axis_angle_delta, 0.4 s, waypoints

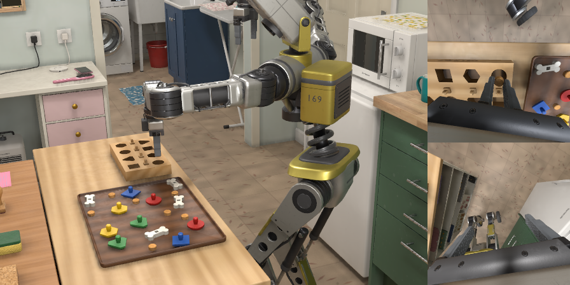R 378 -278 346, 0 0 -100, 0 -100 0, 110. L 398 283 76, 0 0 -100, -64 77 0, 20. Base. Camera -745 1698 800, 51 -78 -36, -84 -54 -3

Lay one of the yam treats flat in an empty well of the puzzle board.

right position: 0.0 0.0 0.0
left position: 0.2 0.1 -2.4; rotation: 0.54 -0.36 -0.76 0.4; gripper: 1.6
